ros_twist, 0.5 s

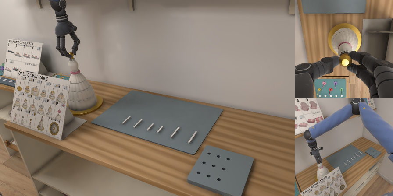R 800 13 332, 1 0 -100, -100 7 -1, 17, tips 0 -20 174, 15 21 177, -15 18 176. Base. Camera -150 -1113 788, 72 49 -49, 52 -85 -10

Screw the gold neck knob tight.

twist: {linear: {x: -0.004, y: -0.008, z: 0.000}, angular: {x: 0.03, y: 0.00, z: -1.89}}
gripper: {position: 0.002}
thumb: {thumb_x: 0.000, thumb_y: 0.000, thumb_z: 0.000}
index: {index_x: 0.000, index_y: 0.000, index_z: 0.000}
middle: {middle_x: 0.000, middle_y: 0.000, middle_z: 0.000}
cmd_vel: {linear: {x: 0.000, y: 0.000}, angular: {z: 0.000}}
